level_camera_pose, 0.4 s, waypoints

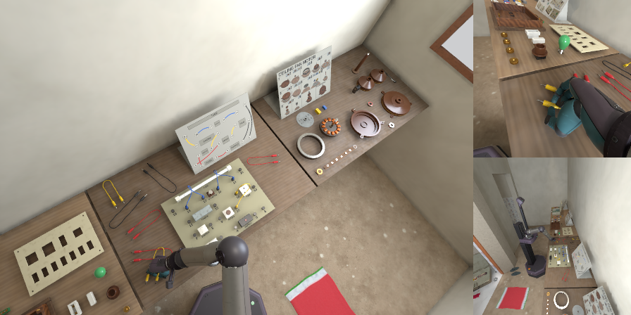R -242 1326 -30, -8 91 -40, -98 0 20, 1, tips 18 35 106, 18 57 107, 7 44 64, -10 42 58, -22 41 52. Base. Camera 1323, 8 91 40, 100 -9 0
R440832243492591460402500520001t500500500i500500500m500500500r500500500l500500500 B500500500

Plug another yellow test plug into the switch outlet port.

R439828242492591460402500520000t500502500i500498500m500500502r500500501l501499502
